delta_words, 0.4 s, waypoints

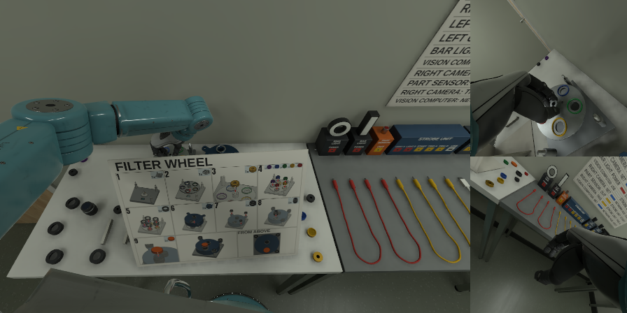R 475 530 -67, 0 100 0, 18 0 98, 44, tips 15 17 124, 24 76 126, 7 77 125. L -214 548 430, -6 100 3, 100 6 6, 6, tips 17 -33 124, 26 -57 126, 7 -51 124. Base. Head 10 52. Camera 616, 0 79 61, 100 0 0

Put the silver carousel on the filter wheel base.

R right 0 open 1t500501500i500500500m500500500 L right 2 down 1 away 2 tipaway 0 close 6t505484495i495516493m500500500 B500500500
